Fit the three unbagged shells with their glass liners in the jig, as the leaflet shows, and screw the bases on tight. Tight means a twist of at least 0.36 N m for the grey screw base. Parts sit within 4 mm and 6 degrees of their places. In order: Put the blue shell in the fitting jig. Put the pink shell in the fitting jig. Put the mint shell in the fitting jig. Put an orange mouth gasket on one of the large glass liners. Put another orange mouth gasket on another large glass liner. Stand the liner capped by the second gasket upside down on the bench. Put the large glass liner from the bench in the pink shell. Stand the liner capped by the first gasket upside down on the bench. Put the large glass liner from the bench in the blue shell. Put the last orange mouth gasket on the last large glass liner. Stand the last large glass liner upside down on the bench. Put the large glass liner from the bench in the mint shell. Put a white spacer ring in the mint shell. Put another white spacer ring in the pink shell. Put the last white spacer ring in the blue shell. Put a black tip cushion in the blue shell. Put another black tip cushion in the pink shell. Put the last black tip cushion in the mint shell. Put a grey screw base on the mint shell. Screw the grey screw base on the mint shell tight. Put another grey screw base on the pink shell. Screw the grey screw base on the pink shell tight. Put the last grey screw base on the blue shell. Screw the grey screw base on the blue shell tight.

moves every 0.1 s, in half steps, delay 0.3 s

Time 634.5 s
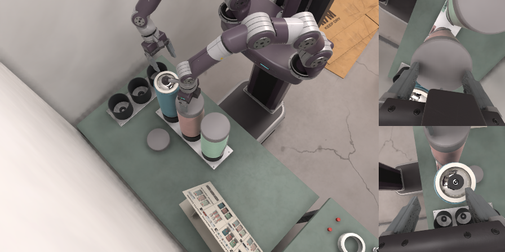C569 R463783425530591470428500431084e492682461 L487794386500600500464500407083e543698398

L503508501
L503508501
L504508500
L504508500
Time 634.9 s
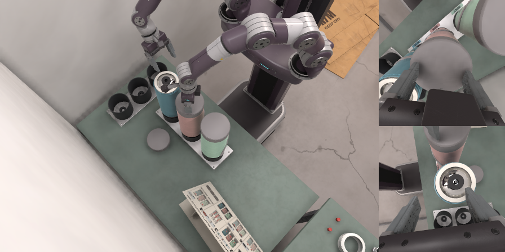C569 R463783425530591470428500431084e492682461 L487795386500600500491500400083e543698398

R502498499 L504510500
L504510500500500500500
hold
hold
